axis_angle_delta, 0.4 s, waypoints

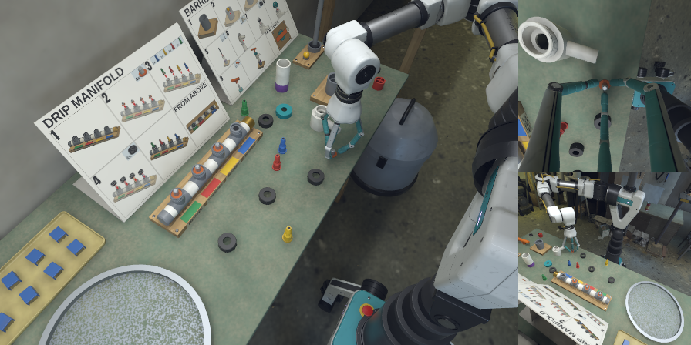R 378 -251 18, 0 0 -100, -88 48 0, 25, tips 0 -19 200, 16 9 199, -16 9 200. Base. Camera 223 403 827, 29 -49 -82, -85 -52 1

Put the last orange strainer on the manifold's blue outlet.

position: 0.0 0.0 0.0; rotation: -0.03 -0.01 -1.00 3.5; gripper: 0.0; thumb: 0.0 1.1 0.0; index: -0.9 -0.4 0.1; middle: 0.9 -0.5 0.0
base: 0.0 0.1 0.0
